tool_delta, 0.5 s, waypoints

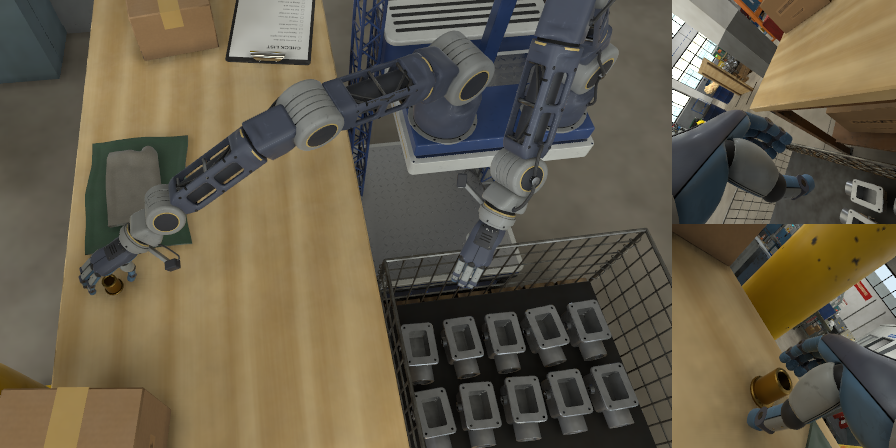R -427 1023 431, -26 96 -14, -84 -29 -46, 62, tips 13 2 104, 17 76 105, 3 77 105, -11 77 102. L 270 939 435, -4 100 -8, 45 9 89, 41, tips 13 -12 104, 17 -66 105, 3 -66 105, -10 -66 102. Camera 1049, 2 87 49, 100 -3 0

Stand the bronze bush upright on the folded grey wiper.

R500500500500500500479t500511500i500489500m500490500r500491500 L500500500500500500499t500501500i500499500m500500500r499500501
